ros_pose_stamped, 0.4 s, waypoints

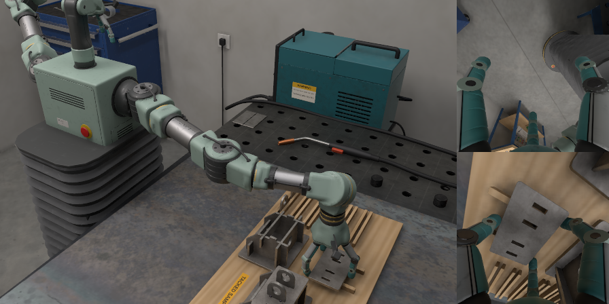R -34 -849 38, 0 -4 -100, 1 100 -4, 106, tips 0 -65 147, 48 29 146, -54 31 147. L 347 289 330, 0 0 -100, 0 -100 0, 142, tips 0 82 147, 71 -41 147, -71 -41 147. Base. Camera -881 -1075 911, 72 44 -54, 53 -85 0
right_pose: {position: {x: -0.0345, y: -0.8489, z: 0.0378}, orientation: {x: 0.007, y: 1.000, z: -0.018, w: 0.001}}
right_gripper: {position: 0.1062}
right_thumb: {thumb_x: 0.0000, thumb_y: -0.0650, thumb_z: 0.1467}
right_index: {index_x: 0.0481, index_y: 0.0292, index_z: 0.1463}
right_middle: {middle_x: -0.0537, middle_y: 0.0311, middle_z: 0.1470}
left_pose: {position: {x: 0.3471, y: 0.2888, z: 0.3299}, orientation: {x: 1.000, y: 0.000, z: -0.001, w: 0.000}}
left_gripper: {position: 0.1421}
left_thumb: {thumb_x: 0.0000, thumb_y: 0.0820, thumb_z: 0.1466}
left_index: {index_x: 0.0711, index_y: -0.0410, index_z: 0.1465}
left_middle: {middle_x: -0.0711, middle_y: -0.0410, middle_z: 0.1465}
base: {forward: 0.0000, left: 0.0000, turn_left: 0.000}

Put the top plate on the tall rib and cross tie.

right_pose: {position: {x: -0.0338, y: -0.8479, z: 0.0381}, orientation: {x: 0.007, y: 1.000, z: -0.017, w: 0.001}}
right_gripper: {position: 0.0479}
right_thumb: {thumb_x: 0.0000, thumb_y: -0.0363, thumb_z: 0.1447}
right_index: {index_x: 0.0170, index_y: 0.0095, index_z: 0.1399}
right_middle: {middle_x: -0.0219, middle_y: 0.0127, middle_z: 0.1429}
left_pose: {position: {x: 0.3472, y: 0.2887, z: 0.3299}, orientation: {x: 1.000, y: 0.000, z: -0.001, w: 0.001}}
base: {forward: -0.0001, left: -0.0001, turn_left: 0.000}
